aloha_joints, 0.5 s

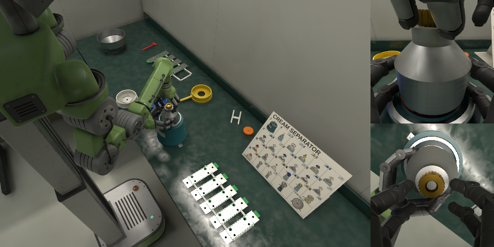R joints -32 -19 87 38 130 135 -152, 435 27 1035, 0 0 -100, 70 -71 0, 46, tips 18 -31 147, 18 31 147, -18 31 147, -18 -31 147. L joints -48 -31 11 92 66 48 8, 442 41 957, 99 -13 -10, -13 -99 0, 79, tips 18 48 146, 18 -47 145, -18 -47 144, -18 49 144. Torso joints 839. Base. Camera 58 -735 1919, 34 54 -77, 83 -55 -2
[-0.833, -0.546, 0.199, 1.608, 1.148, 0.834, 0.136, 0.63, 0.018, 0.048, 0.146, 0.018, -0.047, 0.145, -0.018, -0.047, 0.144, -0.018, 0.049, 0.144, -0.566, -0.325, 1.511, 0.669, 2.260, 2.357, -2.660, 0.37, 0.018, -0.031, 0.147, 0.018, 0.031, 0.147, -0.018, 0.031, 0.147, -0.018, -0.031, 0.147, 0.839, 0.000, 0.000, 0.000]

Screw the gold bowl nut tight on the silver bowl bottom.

[-0.834, -0.545, 0.199, 1.608, 1.149, 0.834, 0.136, 0.70, 0.018, 0.053, 0.146, 0.018, -0.051, 0.146, -0.018, -0.052, 0.146, -0.018, 0.053, 0.146, -0.566, -0.325, 1.511, 0.670, 2.260, 2.357, -2.660, 0.37, 0.018, -0.032, 0.147, 0.018, 0.032, 0.147, -0.018, 0.031, 0.147, -0.018, -0.031, 0.147, 0.839, 0.000, 0.000, 0.000]
